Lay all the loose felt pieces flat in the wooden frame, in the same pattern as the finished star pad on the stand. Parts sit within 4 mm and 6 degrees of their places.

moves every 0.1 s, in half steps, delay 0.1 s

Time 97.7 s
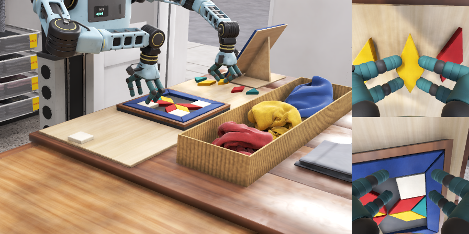C520 R479635666491599506430489570057t519463619i519536619m481536619r481464620e422577621 L556642754500600500581500442019t519517609i519482609m481483609r481516609e520566818

R423482377491572500500 L442452398500516500500t500495497i500508495
R418486373491576500500 L428466375500520500500i500509495m500508495r500493495
R418490373491578500500 L420480363500522500500t500494497r500492495
R419494371492578499500 L416488354500524500500
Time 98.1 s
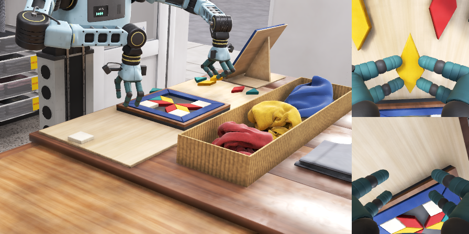C520 R466633645494600505465493593057t519463619i519536619m481536619r481463619e402571615 L547635736500600500575500434019t519517609i519482609m481483609r481516609e524570811

R417496370492578499500 L416494354500524500500
R418500373492578499500 L414500353500524500500
R419502375492576499500 L417504356498524499500e512534359
R420506378493574497500 L418508359498524499500
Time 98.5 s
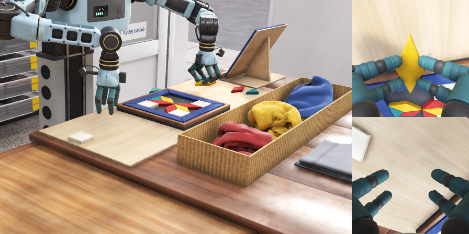C520 R453632623497600503511497599057t519463619i519536619m481536619r481463619e381565615 L532634711500600501565501424018t519517609i519482609m481483609r481516609e529579790

R428510390493566497500 L426512374498522499500
R439514405495558498500 L436516391497518501500
R454518430496542498500 L452522420497514501500
R470522454496530498500 L469528447
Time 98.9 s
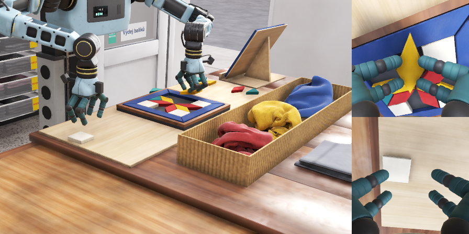C520 R441634604499600501548499588057t519463619i519536619m481536619r481463619e369560619 L520636689500600501555501417019t519517609i519482609m481483609r481516609e528583767

R484520478 L483526473498506499500
R492510492498508499500
R498502499
hold
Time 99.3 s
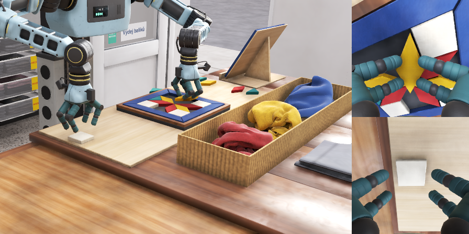C520 R438638599500600500557500582057t519463619i519536619m481536619r481463619e367560619 L517640684500600501552501415019t519517609i519482609m481483609r481516609e526585760

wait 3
R500498504 L500500504
R502498505 L502500505
hold
L500500504
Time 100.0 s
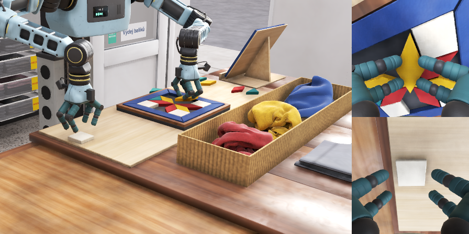C520 R438638599500600500557500582057t519463619i519536619m481536619r481463619e367560619 L517640684500600500552500415019t519517609i519482609m481483609r481516609e526585760

hold
hold
R499514502500498500500t500499501i500502501m500502501r500499501 L499504502
R500528504 L499508502
R500532504 L499514502501502498500
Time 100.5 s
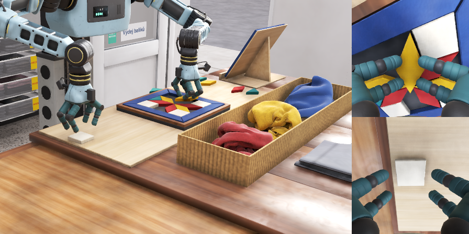C520 R438638600500600500557500582058t519463619i519537619m481537619r481463619e368560619 L517640684500600500552500415019t519517609i519482609m481483609r481516609e526585760

R500526504 L499516502
R499522502 L501514503
R499522502 L502508501
R499522502 Li500510494
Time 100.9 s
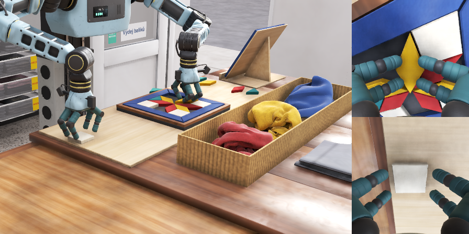C520 R438643600500600500556500583060t519462620i519538620m481538620r481462620e369562619 L517643684501600501551500414019t519517609i519482609m481483609r481516609e525586760

R499516502
R501510503
hold
hold
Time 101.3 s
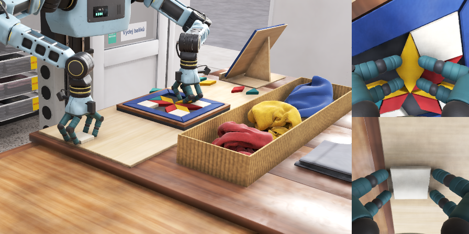C520 R438647600500600500556500583060t519462620i519538620m481538620r481462620e370563619 L518644684501600501551500414019t519517609i519482609m481483609r481516609e525586760

hold
Rt500508494i500492494m500492494r500508494 Lt500496498i500507495m500507496r500494496
Lt500499500i500503499m500502499r500498499
Rt500507494i500493494m500492494r500508494 Lt500501500i500499500m500499500r500501500
Rt500500501i500499500m500499500r500501500 Lt500503500i500496500m500496500r500503500
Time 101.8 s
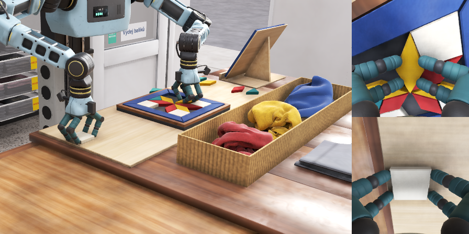C520 R438647600500600500556500583051t519467616i519534617m481534617r481467616e370563619 L518644684501600501551500414019t519517610i519482609m481483609r481516609e525586760

Rt500502501i500494500m500495500r500505500 Lt500506500i500494500m500494500r500506500
Rt500506499i500489498m500490498r500510498 Lt500506500i500494500m500493500r500507500
Rt500508498i500488497m500488497r500512497
hold
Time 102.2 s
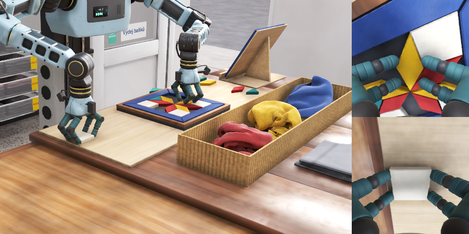C520 R438647600500600500556500583050t519467617i519533617m481533617r481467617e370563619 L518644684501600501551500414029t519522610i519477610m481478609r481521609e525586760

Lm500499500
R499494502 L500490504
R499490502 L500482504
R499480502 L501476512
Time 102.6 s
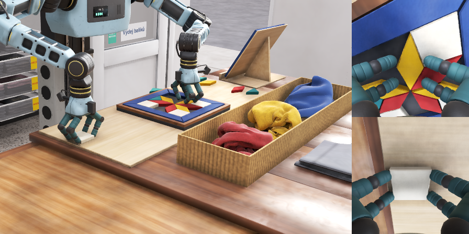C520 R438647600500600500556500583049t519468617i519533617m481533617r481467617e370563619 L518643684501600501551500414032t519524610i519475610m481475609r481524609e525586760

R500472504500498500500 L506474522
R506462516499494502500 L511476540
R515456531499488502500 L516478559499498502500
R534454556500476500500 L521482581
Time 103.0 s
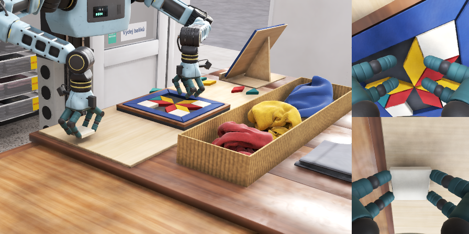C520 R439642601500600500555500584049t519468617i519533617m481533617r481467617e369562619 L519639688501600501551500414033t519524610i519475610m481475609r481524609e527584763

R553454584500464500500 L527486599
R572464615500450500500e549514482 L530488607502498501500
R586474638500442500500 L531492609502498501500
R594482648500436500500 L531494609502498501500
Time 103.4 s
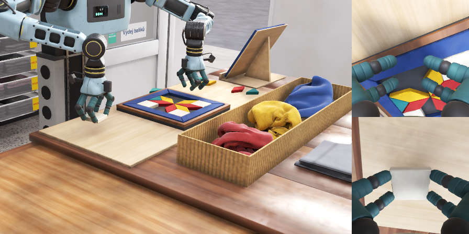C520 R449635616500600500534500594049t519468617i519533617m481533617r481468617e372562617 L523636704501600500553500415033t519524610i519475610m481475609r481524609e529582778

R596488654500434500500 L531496609500498500500
R596492655500432500500 L530498611
R596494655503432499500e648540506 L530500611502496501500
R596496655503434499500 L528502611
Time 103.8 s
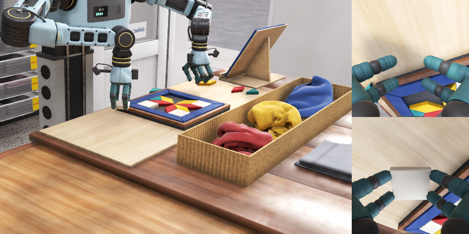C520 R465633642499600499495501600049t519468617i519533617m481533617r481468617e392569614 L529636723501600500553499415033t519524610i519475610m481475609r481524609e528577797

R596498654501434498500 L529504609
R596502654501434498500 L529506609499498502500
R596504654501434498500 L529508609
R593508652501434498500 L528510606
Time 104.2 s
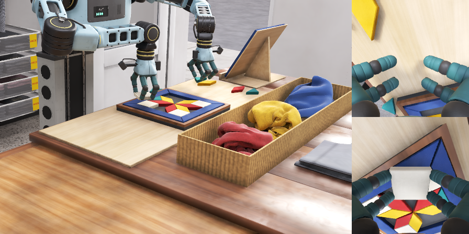C520 R482633668499600499457500590049t519468617i519533617m481533617r481468617e419575620 L534637742500600500555499416033t519524610i519475610m481475609r481524609e522569814

R589510646501436498500 L528512602502498501500
R577514628501444498500 L524514589
R565518605501454498500 L518518573
R546522575502468496500 L512520553500498500500
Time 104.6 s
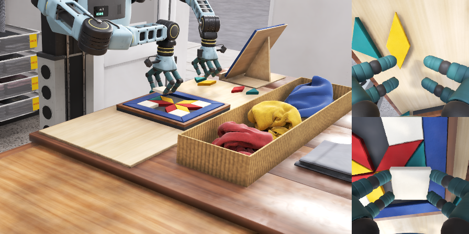C520 R498635693499600499427500569049t519468617i519533617m481532617r481468617e443578636 L539639759500600500555500417033t519524610i519475610m481475609r481524609e515559825

R531524549502478496500 L506522536
R516518524
hold
L499502502
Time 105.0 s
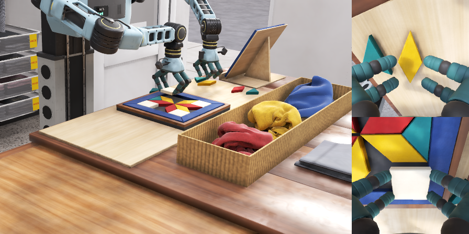C520 R503639701500600499419500559049t519468617i519533617m481532617r481468617e450579646 L540642765500600499556500417033t519524610i519475610m481475609r481524609e512556828

L497500501
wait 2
L498498499
hold
R495500496 L497498497
L495498496
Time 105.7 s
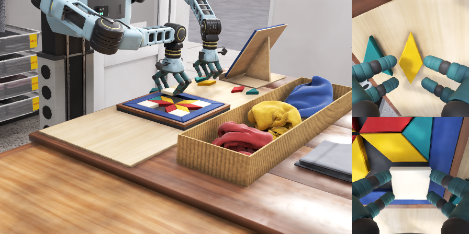C520 R503639701500600499419500559049t519468617i519533617m481532617r481468617e450579646 L540643765500600500556500417033t519524610i519475610m481475609r481524609e512556828

hold
hold
L498498499
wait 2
R498502499508498508500 L498508499
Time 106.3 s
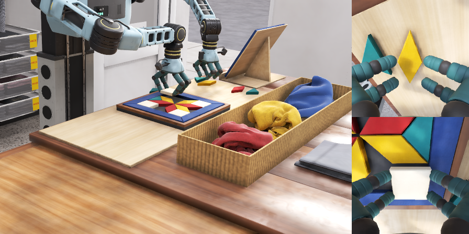C520 R503639701500600499419500559049t519468617i519533617m481532617r481468617e450579646 L540643764500600500556500417033t519524610i519475610m481475609r481524609e512556828

R498508499513498515500 L499518502
R498514499514498517500 L499524502
R500518500513500515500 L497522501
R498516499 L496518498
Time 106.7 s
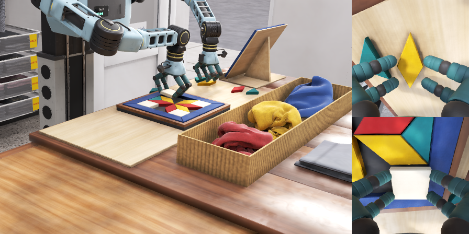C520 R503641701492600506419490558049t519468617i519533617m481532617r481468617e450580646 L540646764499600500556500417033t519524610i519475610m481475609r481524609e512557828

R498510499505500504500 L498512499
L497506501
L497502501
hold
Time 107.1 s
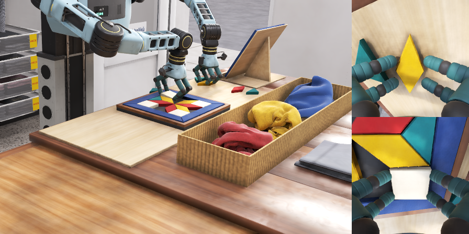C520 R503643701489599509419486557049t519468617i519533617m481532617r481468617e450581647 L540648764500600500556500417033t519524610i519475610m481475609r481524609e513558827

hold
Rt500505499i500491498m500492498r500508498 Lt500494500i500504500m500505500r500495500
Rt500502499i500497499m500497499r500503499
Rt500498501i500502501m500502501r500498501 Li500504500m500505500r500495500
Rt500496503i500503503m500503503r500497503 Lt500494500i500505500m500505500r500495500
